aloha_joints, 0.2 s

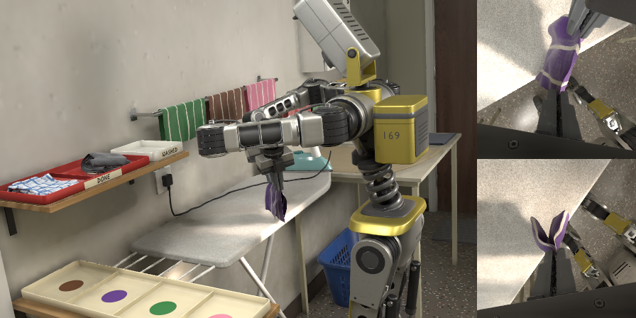R joints 93 20 -101 93 107 -82 -66, 387 -28 1005, -25 4 -97, -67 -73 14, 3. L joints 89 35 -97 129 78 -70 56, 321 37 1004, 8 -26 -96, -65 -75 15, 3. Torso joints 490. Base. Camera -519 1482 1513, 55 -80 -24, -84 -54 -10
[1.549, 0.615, -1.701, 2.249, 1.363, -1.214, 0.970, 0.03, 1.627, 0.340, -1.762, 1.625, 1.871, -1.432, -1.145, 0.03, 0.490, 0.000, 0.000, 0.000]

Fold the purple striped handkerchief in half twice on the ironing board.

[1.583, 0.533, -1.712, 2.277, 1.347, -1.238, 1.083, 0.00, 1.641, 0.418, -1.759, 1.743, 1.857, -1.413, -1.107, 0.05, 0.490, 0.000, 0.000, 0.000]
